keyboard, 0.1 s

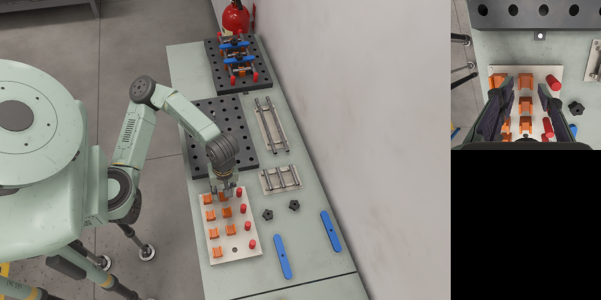R -9 927 448, 0 100 0, 98 0 20, 41. Base. Camera 1006, 0 84 55, 100 0 0

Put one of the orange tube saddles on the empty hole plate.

> f8
